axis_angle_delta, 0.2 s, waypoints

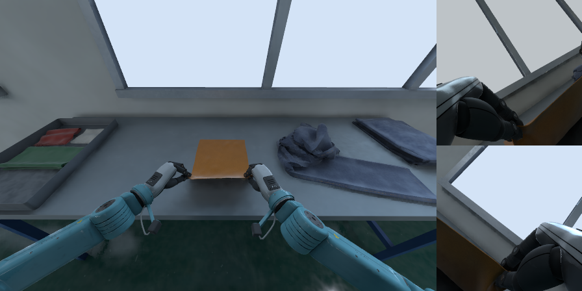R 501 -104 96, 65 24 -72, 71 15 69, 0, tips 14 41 125, 22 49 125, 6 49 126. L 502 111 96, 54 -48 -70, -68 24 -69, 0, tips 15 -44 125, 23 -51 126, 3 -47 125. Base. Head 0 40. Camera 182 0 501, 77 0 -64, 0 -100 0

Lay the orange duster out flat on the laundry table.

right position: -2.0 0.0 -2.0; rotation: 0.37 -0.88 0.28 1.4; thumb: 0.5 2.9 -1.4; index: -0.3 -1.9 -1.0; middle: -0.1 -1.0 -0.6
left position: -2.0 0.0 -2.0; rotation: -0.39 -0.70 -0.60 1.3; gripper: 0.0; thumb: 0.3 -3.3 -1.5; index: -0.4 2.2 -1.1; middle: 0.2 1.0 -0.6
